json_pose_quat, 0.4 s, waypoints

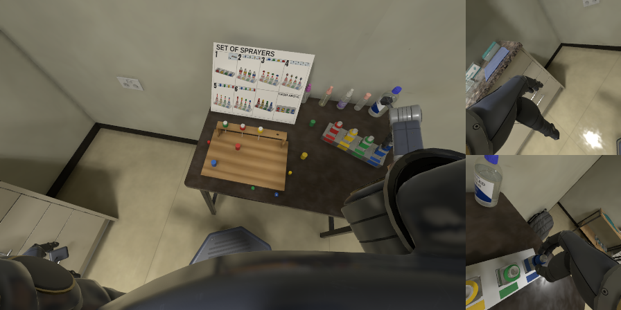R 341 -702 103, -1 -3 -100, -8 -100 3, 21, tips 14 29 124, 24 65 125, 6 64 125, -10 43 56, -22 42 51. L 180 430 164, 0 0 -100, -77 -64 0, 96, tips 15 12 123, 21 -106 124, 4 -106 125, -13 -107 122, -28 -104 102. Base. Camera 96 -15 742, 46 -10 -88, -21 -98 0
{"right": {"position": [0.341, -0.702, 0.103], "rotation": [0.015, 0.999, -0.039, -0.004], "gripper": 0.021, "thumb": [0.014, 0.029, 0.124], "index": [0.024, 0.065, 0.125], "middle": [0.006, 0.064, 0.125], "ring": [-0.010, 0.043, 0.056], "little": [-0.022, 0.042, 0.051]}, "left": {"position": [0.180, 0.430, 0.164], "rotation": [0.001, 0.907, -0.422, 0.000], "gripper": 0.096, "thumb": [0.015, 0.012, 0.123], "index": [0.021, -0.106, 0.124], "middle": [0.004, -0.106, 0.125], "ring": [-0.013, -0.107, 0.122], "little": [-0.028, -0.104, 0.102]}, "base": [0.000, 0.000, 0.000]}

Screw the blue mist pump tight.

{"right": {"position": [0.339, -0.703, 0.104], "rotation": [0.008, 0.946, 0.323, 0.003], "gripper": 0.031, "thumb": [0.015, 0.023, 0.124], "index": [0.024, 0.070, 0.125], "middle": [0.006, 0.070, 0.125], "ring": [-0.010, 0.041, 0.063], "little": [-0.021, 0.040, 0.057]}, "left": {"position": [0.179, 0.430, 0.165]}}
